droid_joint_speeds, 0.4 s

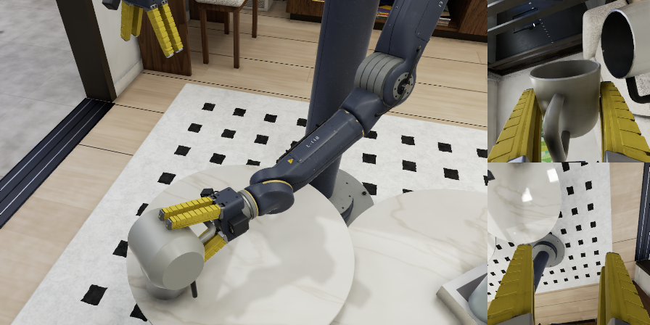R joints 71 35 -84 104 109 -108 91, 558 -161 904, 0 0 -100, 20 -98 0, 110. L joints 24 6 -17 45 8 27 71, 788 212 723, 99 -12 1, 3 17 -98, 98. Camera 974 606 1325, -50 -53 -68, -74 68 1

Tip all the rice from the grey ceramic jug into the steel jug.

[0.00, 0.00, 0.00, 0.00, 0.00, 0.00, 0.00, 0.00, -0.01, 0.00, 0.01, 0.02, 0.00, -0.02, 0.00, 0.19]
